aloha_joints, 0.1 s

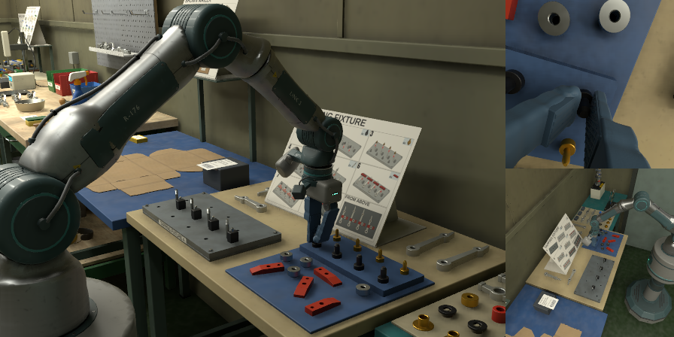R joints -4 50 81 4 48 7, 677 56 35, 0 5 -100, 10 99 5, 11. Torso joints 226. Base. Camera -197 -820 560, 60 75 -28, 78 -63 -3
[-0.067, 0.880, 1.415, 0.066, 0.840, 0.120, 0.12, 0.226, 0.000, 0.000, 0.000]

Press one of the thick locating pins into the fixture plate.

[-0.067, 0.882, 1.415, 0.065, 0.839, 0.121, 0.00, 0.225, 0.000, 0.000, 0.000]
